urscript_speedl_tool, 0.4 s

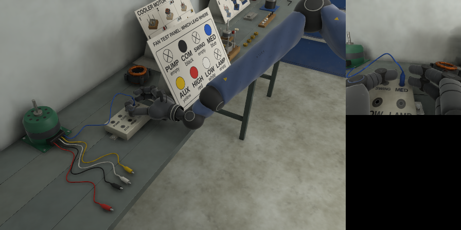R -160 664 913, -85 5 53, 53 -2 85, 22, tips 0 -23 159, 15 21 160, -15 21 160. Base. Camera 725, -1 63 77, 100 1 0

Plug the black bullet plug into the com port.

speedl(in_tool([0.008, -0.019, -0.055, 0.00, -0.03, 0.00]), a=5)
rq_move(220)
set_thumb([0.000, 0.003, 0.000])
set_index([0.000, 0.000, 0.000])
set_middle([0.000, -0.002, 0.001])
set_base([0.000, 0.000, 0.000])
